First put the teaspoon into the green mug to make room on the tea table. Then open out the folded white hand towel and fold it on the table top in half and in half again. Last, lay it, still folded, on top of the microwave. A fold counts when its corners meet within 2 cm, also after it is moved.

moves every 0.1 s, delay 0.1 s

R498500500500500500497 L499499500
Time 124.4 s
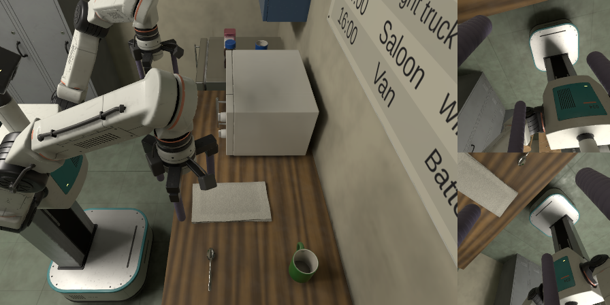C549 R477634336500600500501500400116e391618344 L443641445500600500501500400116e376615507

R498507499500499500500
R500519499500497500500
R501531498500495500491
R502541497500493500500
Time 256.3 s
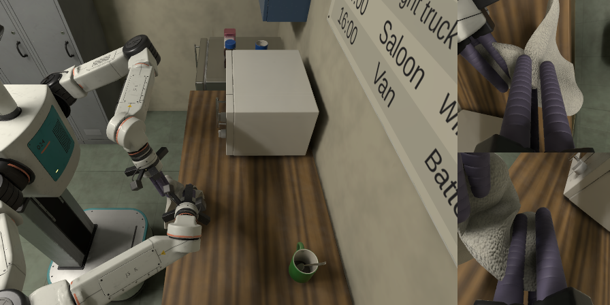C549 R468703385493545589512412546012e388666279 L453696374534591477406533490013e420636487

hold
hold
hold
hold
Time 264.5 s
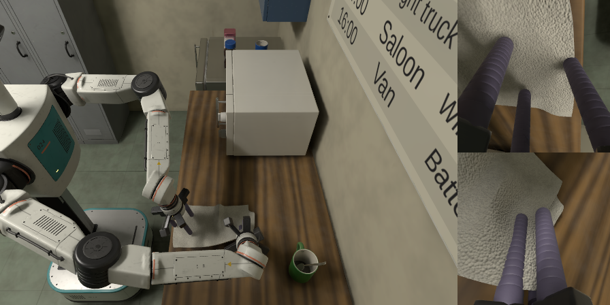C549 R516739371500564577499423564012e419677315 L462743371523597501403523499066e426660465

R498495499499500500500
R498495492496500500500
R498494485493500501520
R498493482491500501500
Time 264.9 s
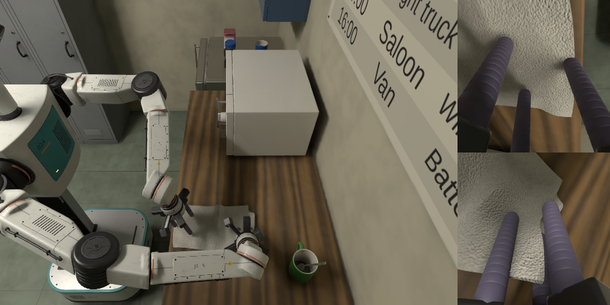C549 R516737367499568574499426568035e419674314 L462743371523597501403523499066e426660465

R498495481490500500500
R497494479490500500500
R496494477490500500503
R495494476489500500500
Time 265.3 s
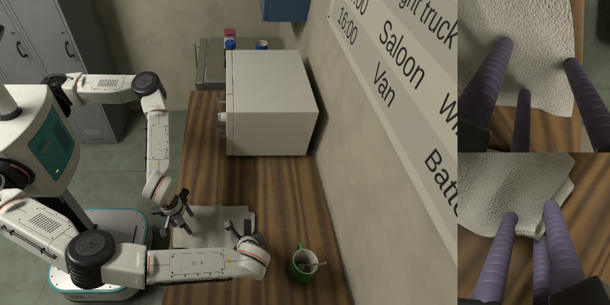C549 R516735357499578563499437578038e418668312 L462743371523597501403523499066e426660465

R494493476488500500500
R495494479489500500500
R496495484491500500500
R497497491
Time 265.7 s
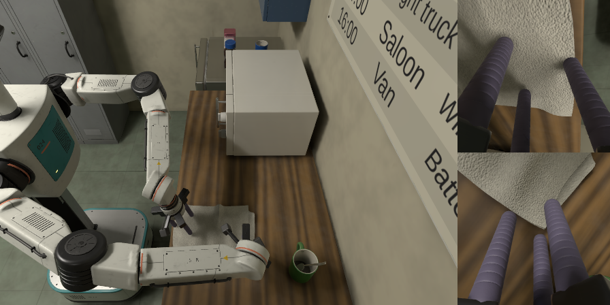C549 R514733347500587550499450587038e417662310 L462743371523597501403523499066e426660465

hold
hold
hold
R498498501 L498489504497499501500
